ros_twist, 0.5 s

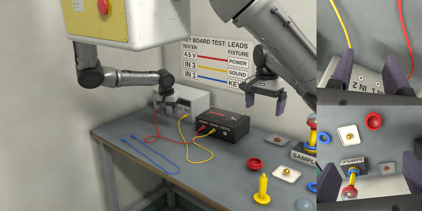R 399 -185 250, 0 0 -100, 0 100 0, 94. L 423 288 88, 14 3 -99, -38 93 -3, 46. Camera -450 -607 655, 62 68 -39, 72 -69 -7

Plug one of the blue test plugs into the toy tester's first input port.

right_twist: {linear: {x: 0.000, y: 0.000, z: 0.000}, angular: {x: 0.00, y: 0.00, z: 0.00}}
right_gripper: {position: 0.094}
left_twist: {linear: {x: -0.109, y: 0.028, z: -0.002}, angular: {x: -0.06, y: 0.06, z: 0.68}}
left_gripper: {position: 0.046}
